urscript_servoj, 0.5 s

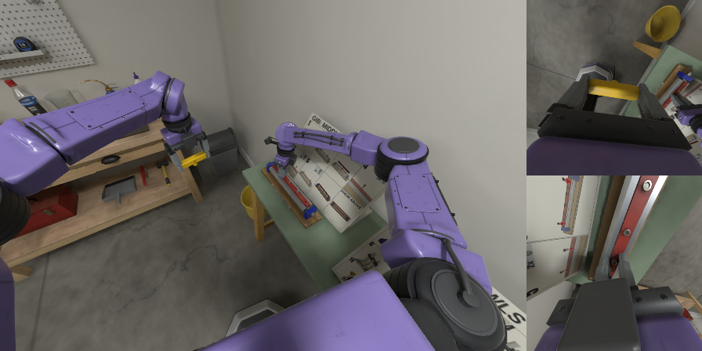R joints 91 45 72 76 -59 -88 -163, 587 -291 89, 0 -1 -100, -64 77 0, 18. L joints 116 9 66 63 89 103 36, 583 39 286, 0 1 -100, 36 -93 0, 83. Torso joints 837. Base. Camera 123 -27 689, 61 -22 -76, -35 -94 0
servoj([1.5946, 0.7780, 1.2569, 1.3323, -1.0344, -1.5371, -2.8510]) # right
rq_move(205) # right
servoj([2.0213, 0.1622, 1.1432, 1.1079, 1.5558, 1.7967, 0.6331]) # left
rq_move(30) # left
set_torso([0.837])
set_base([0.000, 0.000, 0.0000])

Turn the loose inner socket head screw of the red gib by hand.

servoj([1.5919, 0.7811, 1.2604, 1.3308, -1.0325, -1.5307, -2.8723]) # right
rq_move(254) # right
rq_move(56) # left
set_base([0.000, 0.000, -0.0001])
